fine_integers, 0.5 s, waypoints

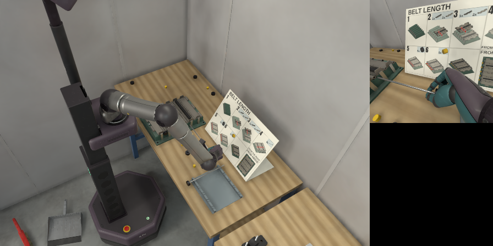R 464 -284 60, -2 66 -75, 100 3 0, 0, tips 15 39 124, 17 54 126, 6 44 66, -10 41 59, -22 40 54. Base. Camera -173 -1131 1488, 32 57 -75, 87 -49 1
46415,-28428,6012,-17768,-18227,-6695,0,1506,3869,12422,1657,5414,12569,618,4388,6634,-1022,4122,5947,-2183,4036,5369,0,0,0

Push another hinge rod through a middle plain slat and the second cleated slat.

46576,-27748,6178,-17771,-18384,-6518,55,1588,4447,12222,1745,4851,12383,613,4378,6644,-1035,4140,5932,-2144,4034,5358,-2,-3,0
